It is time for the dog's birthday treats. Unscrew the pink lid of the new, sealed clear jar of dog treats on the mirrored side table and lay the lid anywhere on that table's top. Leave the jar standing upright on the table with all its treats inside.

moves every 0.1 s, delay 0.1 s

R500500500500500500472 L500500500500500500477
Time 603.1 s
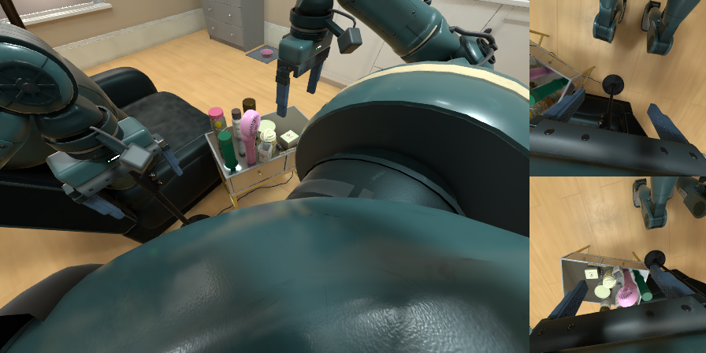C555 R518563345500600500435500424110e585541336 L445575292500600500434500425110e400552241

R499502500500501502500 L500500502501499500500
R498504500501503504500 L500501504502498500500e498496499
R496508501502507509500 L499503508503495499500e495492497
R493513501502510514500 L498505512505491498500e494490495
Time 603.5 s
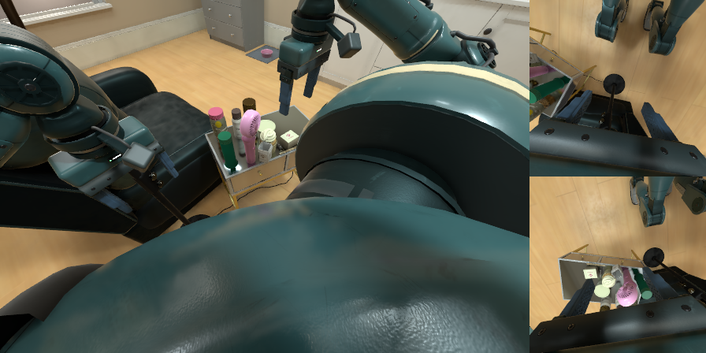C555 R518564345495600501432497426082e586542336 L445575293500600502436501423087e399551241

R491518501502514519500 L498506517507488497500e496495496
R488523501501518525500 L499507522509485497500
R486525501499519528500 L498509526511482495500
R485523502498519530500 L498511529513480493500
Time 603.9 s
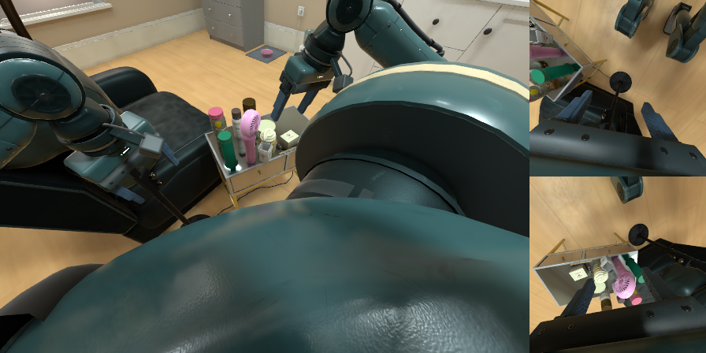C556 R513573346464593507421474444082e594555323 L444578302503599514454513412087e398549239

R482523501496518531500 L497512531513479492500
R480523501494516531500 L497512531513478491500
R475522501491515531500 L497511531513478489500
R469521500489513530500 L497511531513479488500
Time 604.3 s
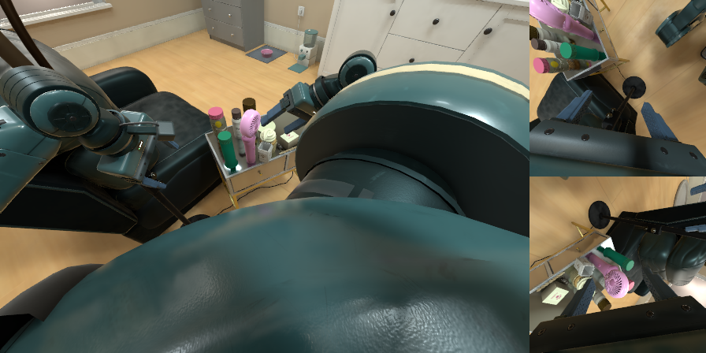C555 R505583346429568515431435468082e597576298 L443584315508594534487535407087e399557238

R460515500487512524500 L497511532513480487500
R449507500484511515500 L498510531512481486500
R447500502481509503500 L498509530512481485500
R453494505479509491500 L498509529511482485500e510520497
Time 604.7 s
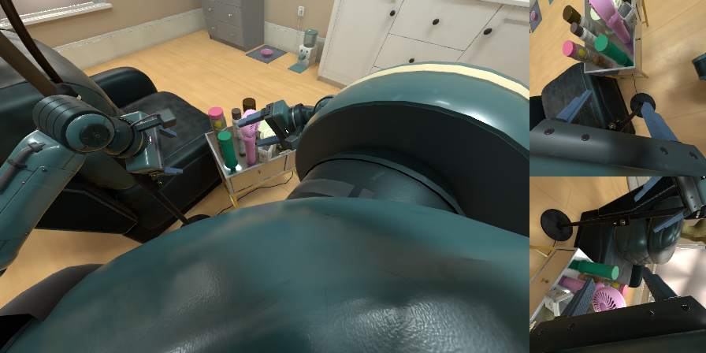C555 R485588346414548517451413496082e588590291 L442588329512583554523550417087e402566237

R463492509480509484500 L499508526510485486500e510517497
R474494511484509484500 L499506521509488487500
R481496512487509485500e475466559 L499505517507490489500
R483497512488508485500e472467550 L499505516506491489500
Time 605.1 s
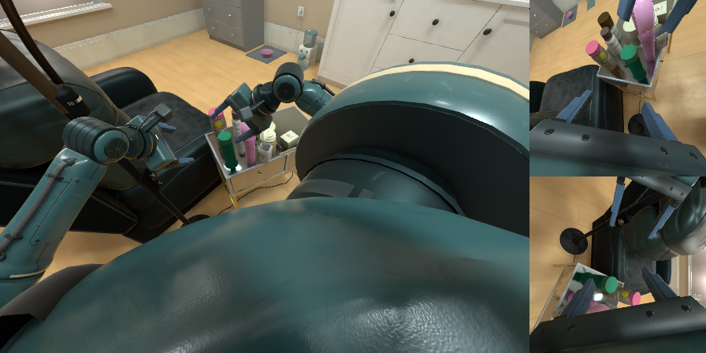C555 R470586349428568512436428526082e576584324 L441592339515572568551553432087e407575236

R485497514489509485500e468472542 L499505517507491489500
R487497517490510485500e462482532 L498506517507491489500
R488497517490510486500e457493523 L499506517506492488500
R485498523489512484500 L499507520507491485500
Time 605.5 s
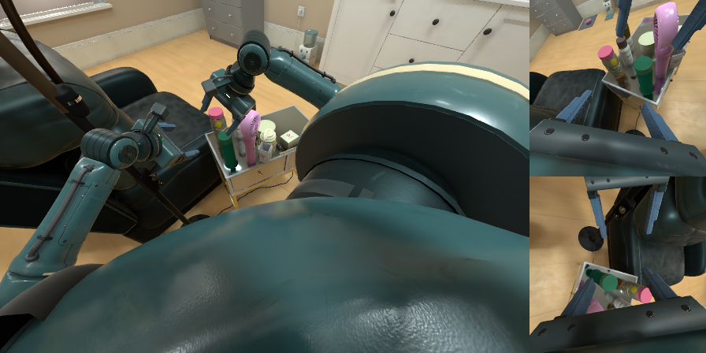C555 R463585356447584508427450546082e561572342 L440595347517562576568548445087e411581236

R482501533488516479500 L498510525509489482500
R482504539489518478500e441478518 L498509528510489480500
R485509543492519479500e452469515 L499508527510489478500
R490514547495520483500e457475508 L499507525509491479500
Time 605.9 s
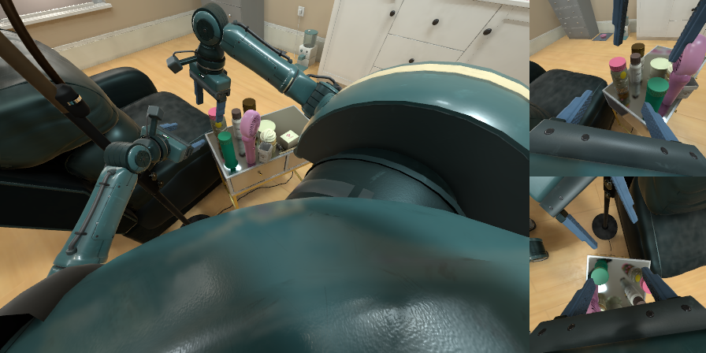C555 R456586370476597501431483570082e536567351 L440598358520546586587532463087e420587237

R492518549497520487500e460484502 L498507522508493481500
R494520547499518490500 L498506519507494484500
R496518542500515493500 L498505516506495487500
R497515535501513496500 L499503512505497489500
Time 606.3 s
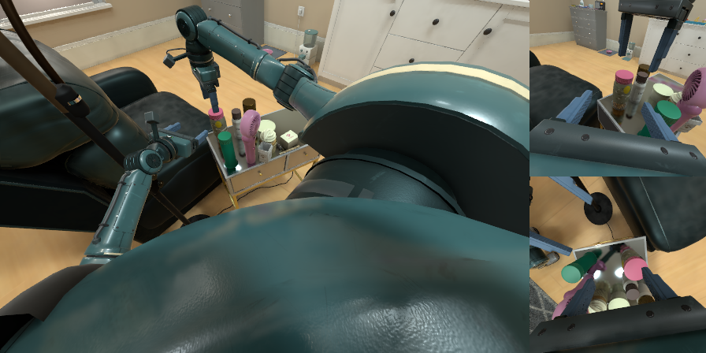C556 R452594391497600499452499588082e517558352 L439601368521530593596510475087e428589241

R498512524502509498500 L499503508503498493500e500494506
R499509514502505500500 L499502505501499496500e497495504
Le498498502
R500502502
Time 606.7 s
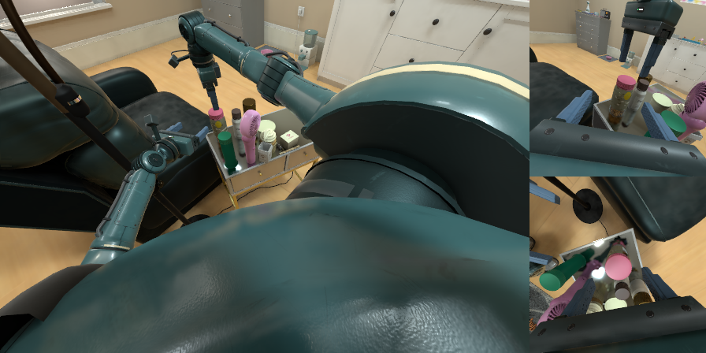C555 R452598399500600500463500593082e508554351 L439602371521525594597501478087e429586244

hold
hold
R500506500500500500491
R499512500
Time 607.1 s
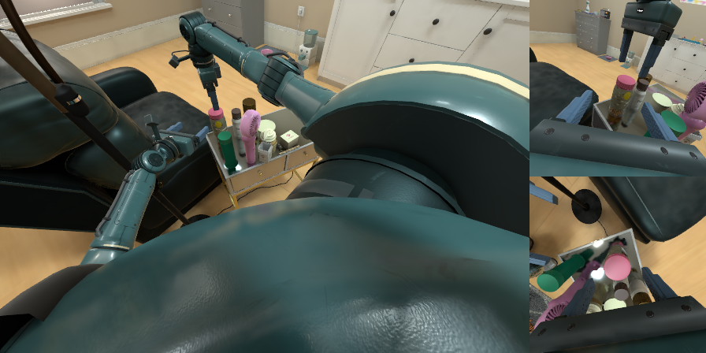C555 R452598400499600501463499593082e508554351 L439602371521525594597501478087e429586244

R498518501
R498521501
R500520500
R500515500
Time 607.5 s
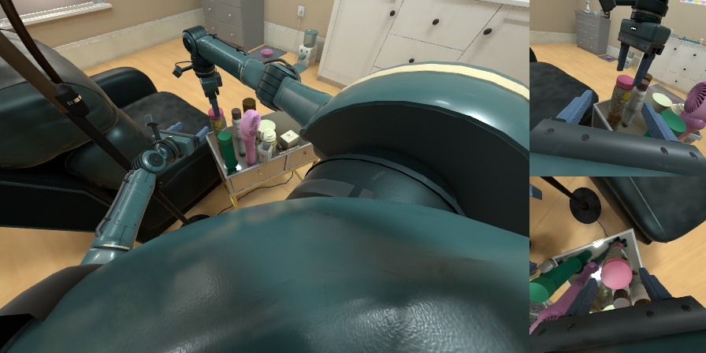C555 R451606400499600500463499593073e507557350 L439602371521525594597501478087e429586244

R500508500
hold
hold
R500499500500500500460
R500500500500500500460
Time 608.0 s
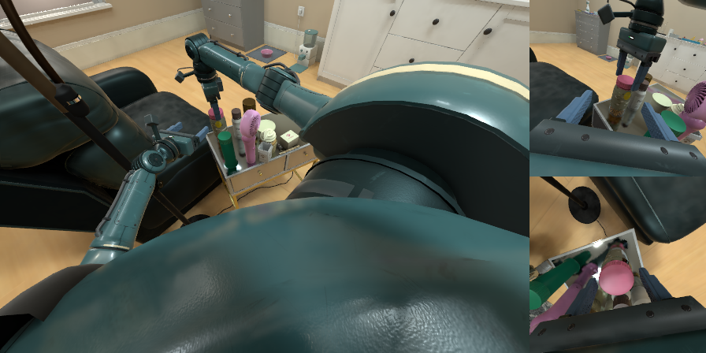C555 R451609400499600500463499593073e507558349 L439602371521525594597501478087e429586244

R500500500500500500460
R500500500500500500460
R500500500500500500490
R500500500500500500490
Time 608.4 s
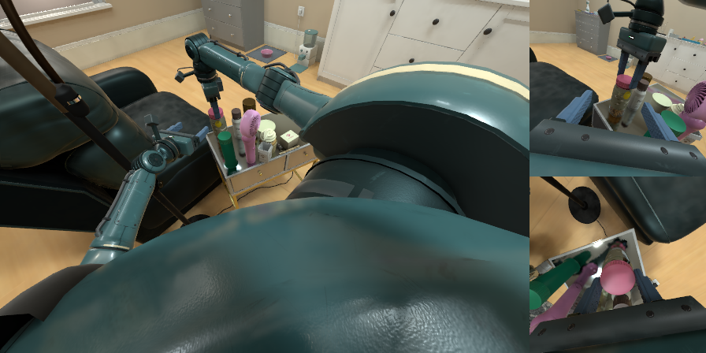C555 R451609400499600500463499593056e507558349 L439602371521525594597501478087e429586244

R500499500500500500490
R500496500
R499491500
R499482499
R498475497
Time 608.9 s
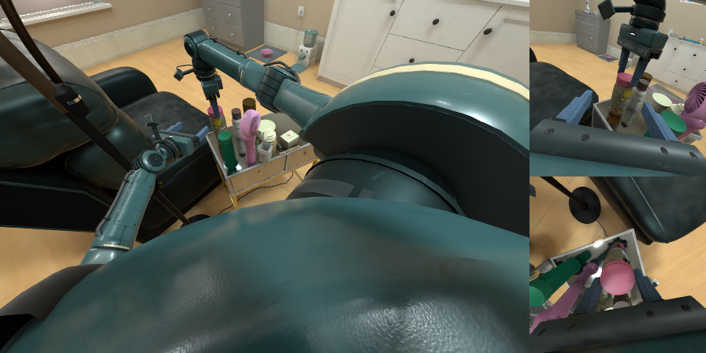C556 R451607400499600500463499593056e507558349 L439602371521525594597501478087e429586244

R496469492
R492468486
R487472479
R483476472e496495500
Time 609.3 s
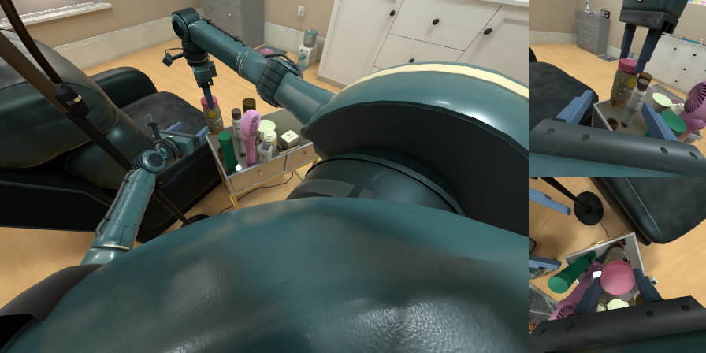C556 R449594395499600501463499593056e507555350 L439602371521525594597501478087e429586244

R483479468
R485482467 L500500500
R487488467e499500500
R490492468e503495503 L500500500501499500500
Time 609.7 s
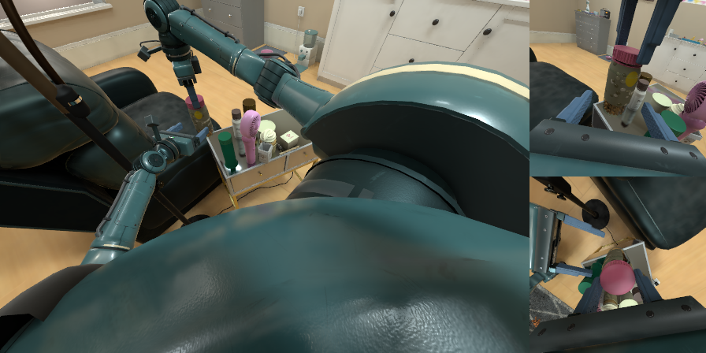C556 R441586381499600501463499593056e506554350 L439603371521525594597501478087e429586244

R493495471e505495503 L500499500
R495497475e504496502 L500500500500500500500
R496498482e502496502 L500500500
R497498489e501496501
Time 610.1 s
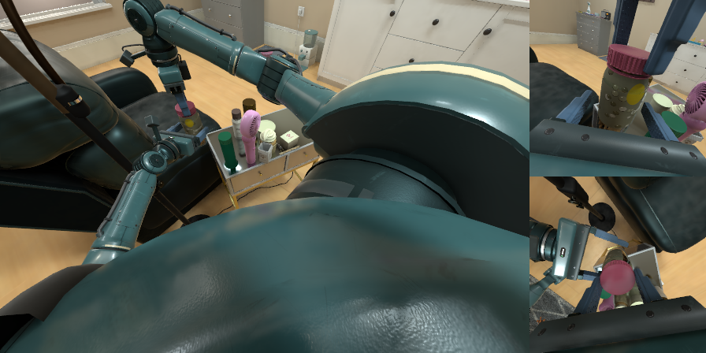C555 R438584369499600501463499593056e507553351 L439603371521524595598501478087e429587244

R499499495e500497501
hold
hold
hold
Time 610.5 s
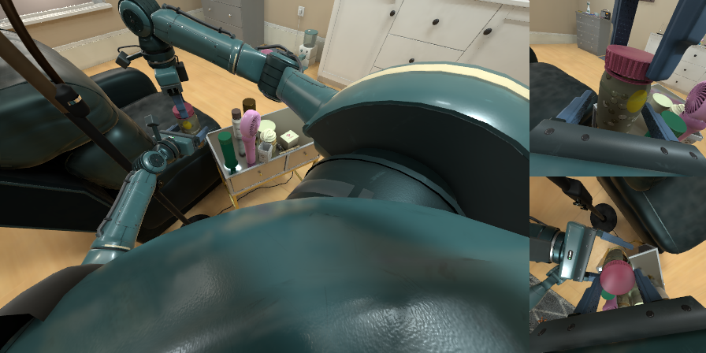C556 R438584367499600500463499593056e508552351 L439602371521524595598501478087e429587244

L500500500500500500460
R500499500 L500500500500500500460
L500500500500500500460
hold
L500500500500500500460
L500500500500500500460
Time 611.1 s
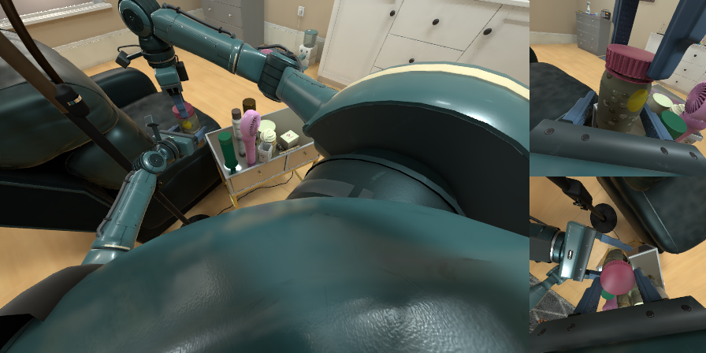C556 R438583367499600500463499593056e508552351 L439602371521525595598501478071e429587244

L500500500500500500460
L500500500500500500490
R500500500500499499500 L500500500500500500490
R500500500500494499500e501495501 L500500500500500500490
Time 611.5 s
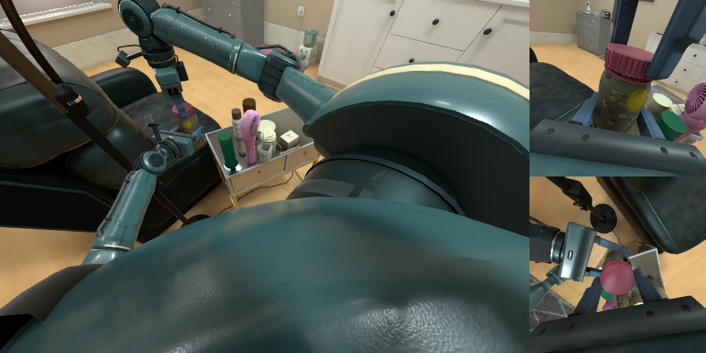C556 R438583367499600501463499593056e508552351 L439602371521525595598501478059e429587244

R500500499500488499500e503492502
R501499499499477499500e503493502
R501499498499465499500e501495501
R501499498499453499500e501495501
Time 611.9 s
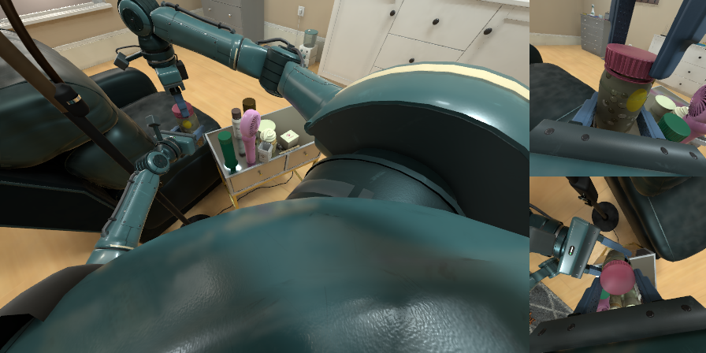C556 R438583367499600501445498584056e509549352 L438602372517524596598501482059e430587244

R501499497499445499500e501495501
R501499498500444499500e500495501
R501499499500446499500e500494501
R501500500500447499500
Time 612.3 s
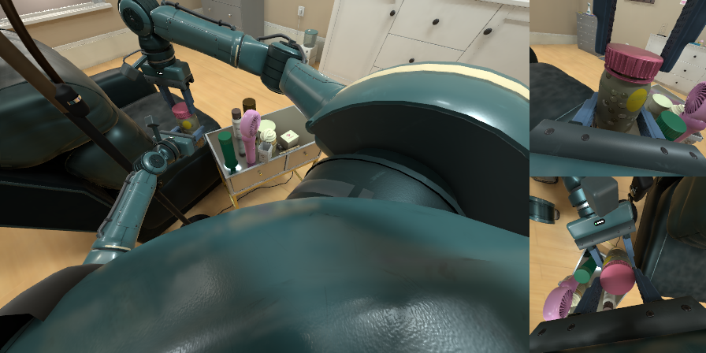C555 R438583367499600500402499520056e509547353 L439602371521524595598501478059e429587244

R501500500500447499500
R501499500501447499500
R501500500501447499500
R501500500501447499500
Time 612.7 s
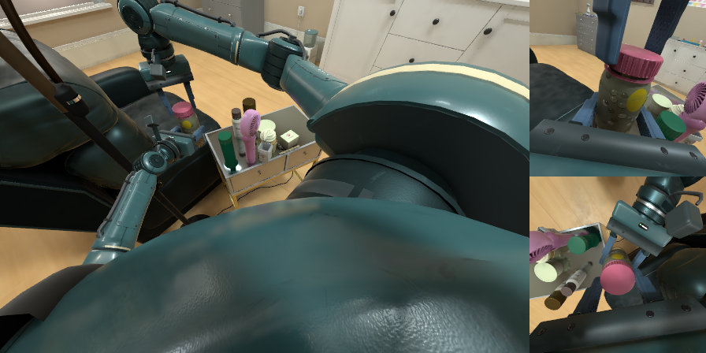C555 R438583367499600499418498443056e510546353 L439602371521523595598501478059e429587244

R501500500501448499500e502493501
R501500500501447500500
R501500500501447500500
R500500500502447500500
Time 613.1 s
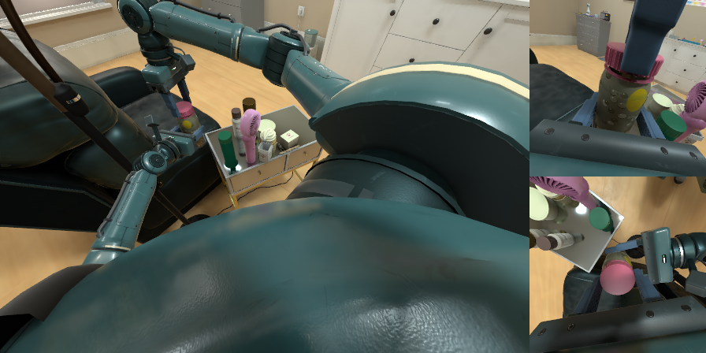C556 R438582367500600498485498401056e510544353 L439602371521524595598502478059e429587244

R500500501502447500500
R500500501501447500500
R500500501501447500500e502495500
R500500500501447500500
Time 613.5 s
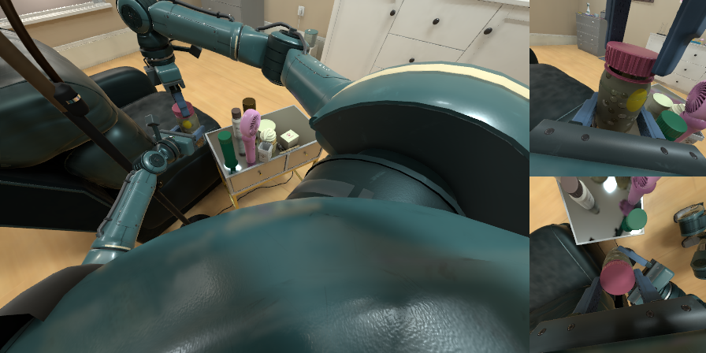C556 R438583367501600498561498421056e510543353 L439602371521524595598502478059e429587244

R501500500501447501500
R501501500501448501500
R500499500501447501500
R500499500501447501500
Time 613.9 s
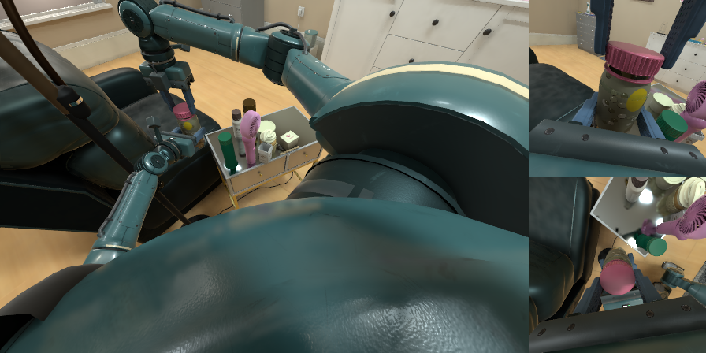C556 R438584367501600500599499489056e510543353 L439603371521524595598502478059e429587244

R500500500500449501500
R500500500500456500500e502496501
R500499500500464500500e502494501
R500497501500475500500
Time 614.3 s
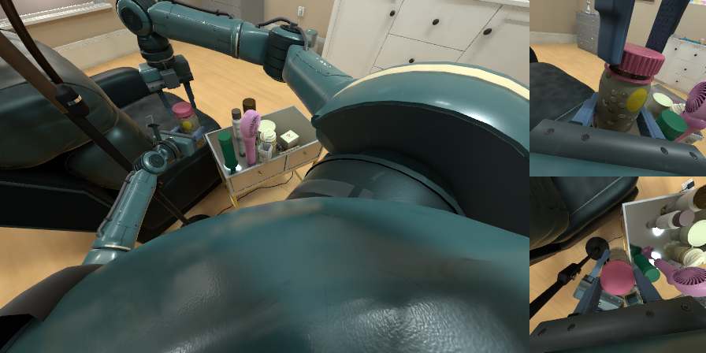C555 R438582367501600501582499557056e510541354 L439602371521525595598501478059e429586244

R500495500500484500500
R500497500500492500500
hold
R500499500
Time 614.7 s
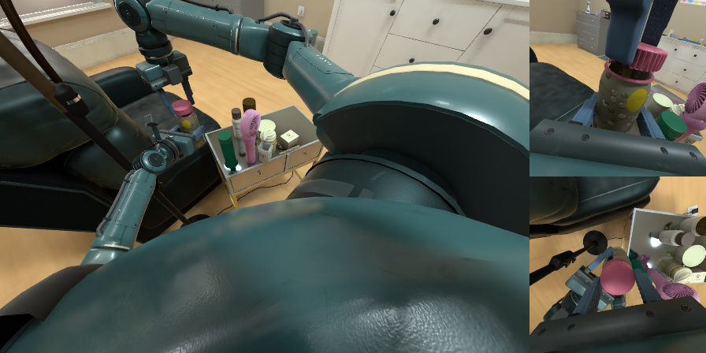C556 R438581367501600501568499573056e510539354 L439602371521525595598501478059e429586244

hold
R500499500
R500493499
R502486501500501500500
R508480510500503500500
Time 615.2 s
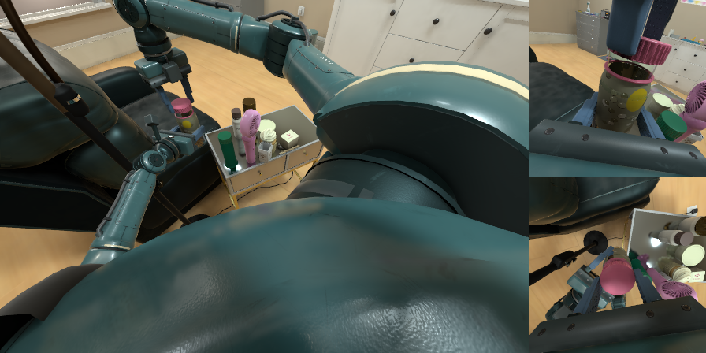C556 R438579367501600501568499573056e510539354 L439602371521525595598501478059e429587244

R516479522500507500500
R525485533500511500500
R532495540500513500500
R536502542500515500500
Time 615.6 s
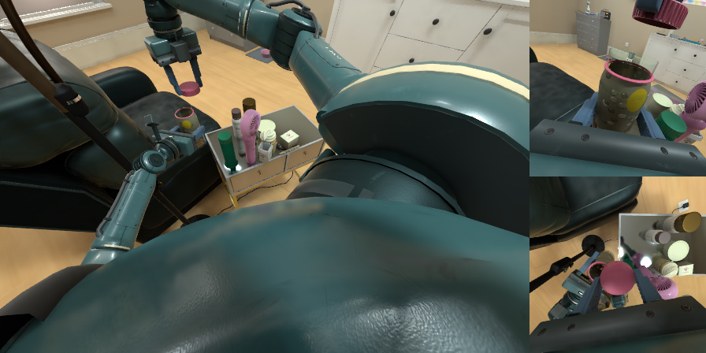C555 R446572378501600501577499564056e514536355 L439602371521525595598501478059e429587244

R537506538500515500500
R540509534500514500500e528501504
R544512529501514500500
R546516523501513500500
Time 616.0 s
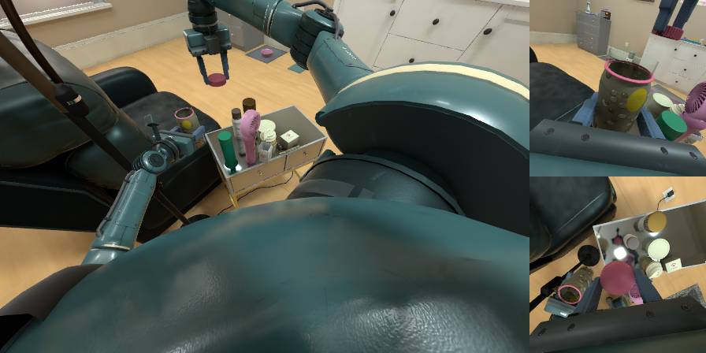C556 R464575394500600500589500545056e525537357 L439602371521525595598501478059e429587244

R546520519500512500500
R547522517500512499500
R547523515500511499500
R547523514500511500500
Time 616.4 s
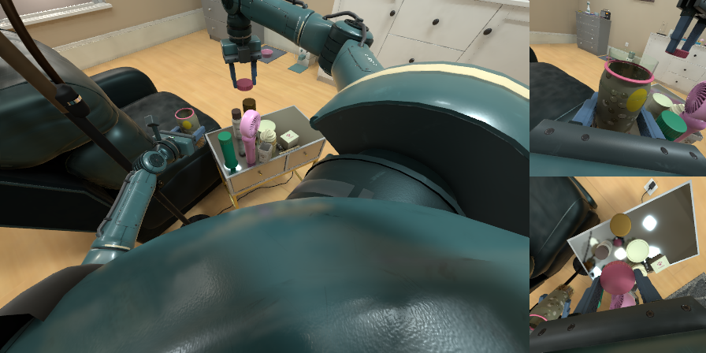C556 R484584403501600501596499528056e541540357 L439603371521525595598501478059e429587244

R548522513500511500500
R548522513500511500500
R547522513500511500500
R547523514500512500500
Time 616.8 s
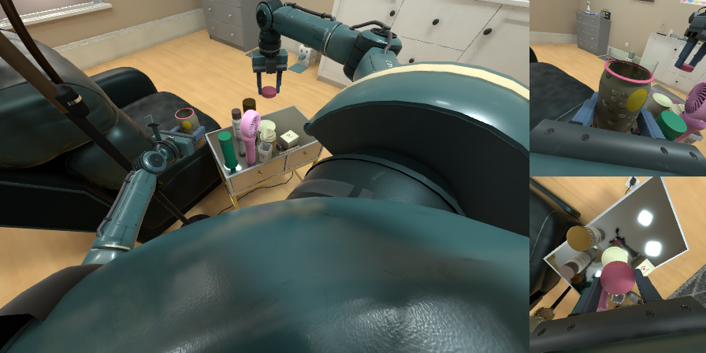C556 R505594409501600500599499511056e555542354 L439603371521525595598501478059e429587244

R547524514500512500500
R547525513500511500500
R545526512501510500500
R541533511501509500500
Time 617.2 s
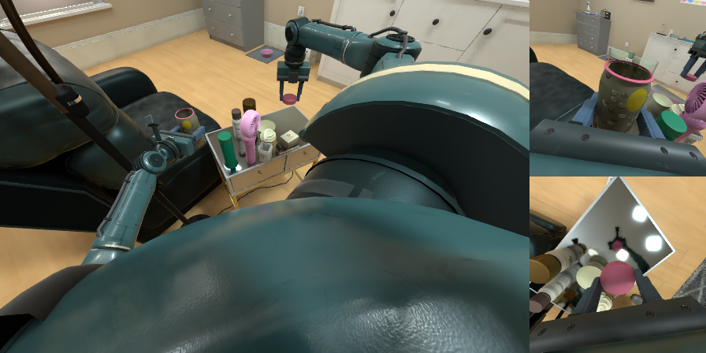C556 R526605415501600500600499493056e563544350 L439603371521525595598501478059e429587244

R534542510500508500500
R520548506e490512503
R508550503e485515504
R502546502501500500500
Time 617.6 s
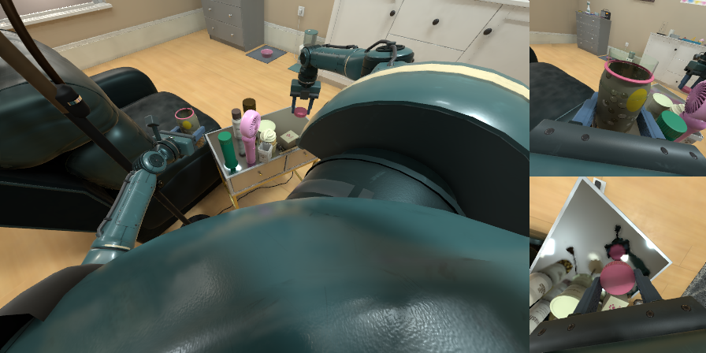C556 R539625418500600499599500484056e563548350 L439603371521525595598501478059e429587244

R500540501
R499529500
R498519500
R499511500
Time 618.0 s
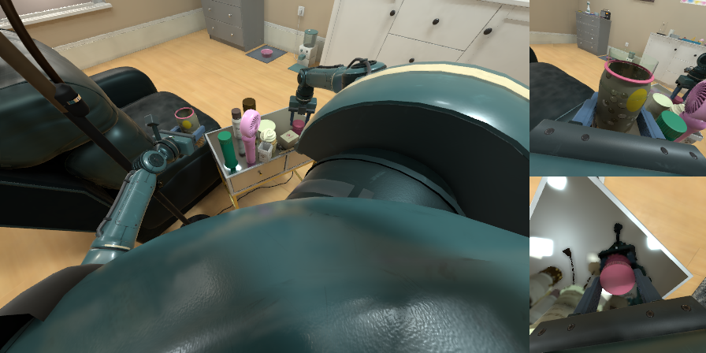C556 R539640419500600500599500484056e556556351 L439602371521525595598501478059e429587244

R499507500
R500503500
R500503500500500500500 L500500500
hold
hold
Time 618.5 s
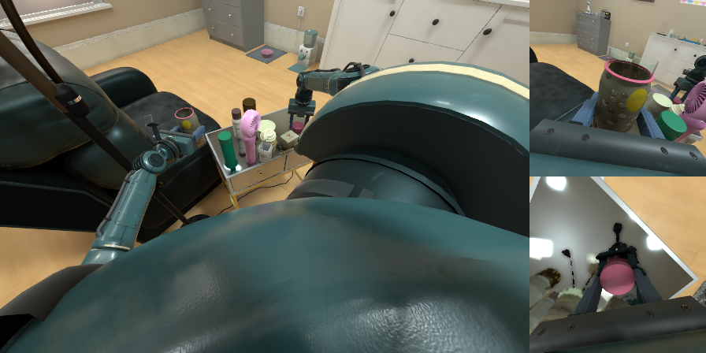C555 R539642419501600500599499484056e553558351 L439602371521524595598501478059e429587244

R500500500500500500500
hold
hold
hold
hold
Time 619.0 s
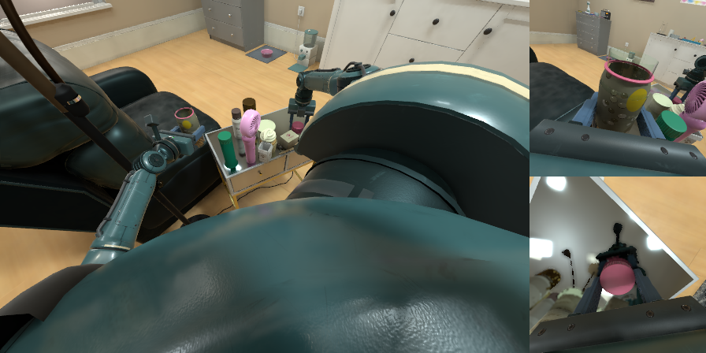C555 R539642419501600500599499484056e554557351 L439602371521525595598501478059e429587244

hold
hold
hold
R500500500500500500526
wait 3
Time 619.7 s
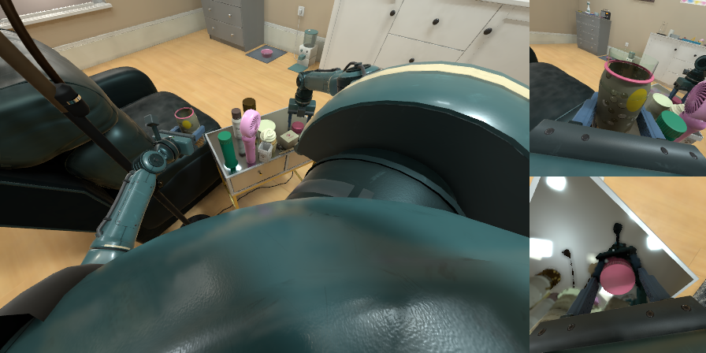C556 R539642419501600500599499484075e554557351 L439602371521525595598501478059e429587244

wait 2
R500499500
R499495499
R498488499
R499474500
